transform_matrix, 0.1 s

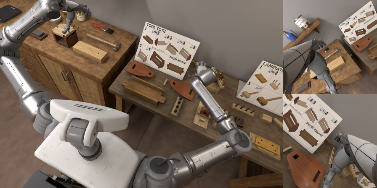R 787 -256 1013, 19 3 -98, 97 16 19, 104, tips 6 -39 115, 25 143 111, 7 143 112, -11 143 108. L 539 418 1280, 0 0 -100, -100 0 0, 104, tips 6 39 115, 25 -142 112, 7 -142 113, -12 -143 108. Base. Camera -12 -151 1815, 52 16 -84, 43 -90 10
right matrix: -0.166 0.968 0.188 0.787 0.986 0.164 0.029 -0.256 -0.003 0.190 -0.982 1.013; gripper: 0.104; thumb: 0.006 -0.039 0.115; index: 0.025 0.143 0.111; middle: 0.007 0.143 0.112; ring: -0.011 0.143 0.108
left matrix: 0.000 -1.000 -0.002 0.539 -1.000 0.000 -0.002 0.418 0.002 0.002 -1.000 1.280; gripper: 0.104; thumb: 0.006 0.039 0.115; index: 0.025 -0.142 0.112; middle: 0.007 -0.142 0.113; ring: -0.012 -0.143 0.108
base: 0.000 0.000 0.000

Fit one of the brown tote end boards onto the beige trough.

right matrix: -0.023 0.998 0.050 0.765 0.998 0.020 0.064 -0.267 0.063 0.051 -0.997 0.985; thumb: 0.006 -0.040 0.114; middle: 0.007 0.142 0.112
left matrix: 0.000 -1.000 -0.003 0.539 -1.000 0.000 -0.002 0.418 0.002 0.003 -1.000 1.280; thumb: 0.006 0.040 0.114; index: 0.025 -0.143 0.111; middle: 0.007 -0.142 0.112; ring: -0.011 -0.143 0.109
